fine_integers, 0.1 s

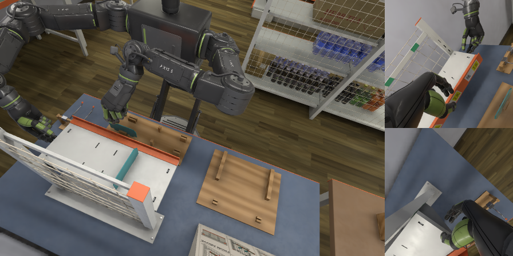R 547 -208 990, 1 92 -39, 4 -39 -92, 30, tips 15 24 124, 23 69 126, 6 69 126, -10 40 66, -22 40 59. L 416 -5 1066, 5 9 -99, -93 37 -1, 18, tips 15 -30 125, 23 -63 125, 6 -64 126, -10 -40 66, -21 -39 60. Base. Camera 734 313 1632, -55 -11 -83, -36 93 11
54683,-20782,99041,-19671,-388,-359,3013,1501,2412,12427,2332,6917,12587,586,6934,12561,-973,3983,6605,-2174,3952,5931,41638,-547,106573,-17063,25264,701,1843,1502,-3030,12470,2339,-6332,12520,616,-6414,12570,-961,-4024,6589,-2091,-3866,5960,0,0,0

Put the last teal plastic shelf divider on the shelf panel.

54681,-20781,99050,-19682,-389,-361,3036,1519,2420,12429,2313,6936,12585,582,7024,12564,-976,3975,6606,-2130,3948,5870,40061,-1865,106474,-18785,24024,952,1837,1513,-3032,12474,2340,-6325,12521,539,-6368,12524,-968,-4022,6551,-2068,-3866,5972,-3,2,1
